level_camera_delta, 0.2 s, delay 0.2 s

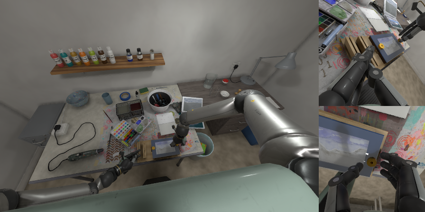R 134 826 295, 0 100 0, 88 0 48, 38, tips 0 -29 145, 23 27 146, 0 27 147, -23 27 146. L -145 813 213, 60 46 66, 80 -43 -43, 0, tips 0 -22 142, 23 -3 154, 0 -34 158, -23 -9 156. Base. Head -9 52. Camera 888, 0 78 62, 100 0 0

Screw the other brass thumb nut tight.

R500502500500500500499t500500500i500500500m500500500r500499500 L499505499499500501500t500485490i500494501m500517499r501483503 B500500500 E499500
